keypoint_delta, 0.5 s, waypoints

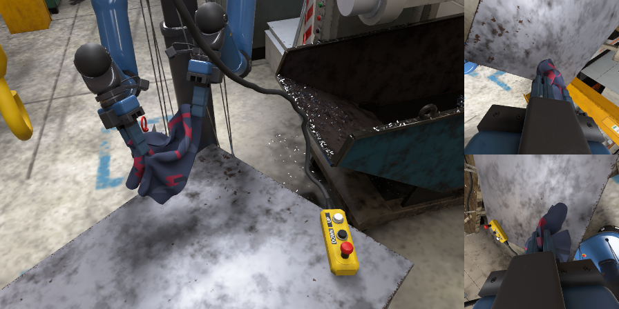R -254 546 641, 33 88 -35, -82 45 36, 11. L -117 516 742, -21 85 -48, -24 -52 -82, 4. Camera 1623, -4 67 74, 100 6 0

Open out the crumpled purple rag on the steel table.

R466502515546471507576474521 L510441495465475487466476474
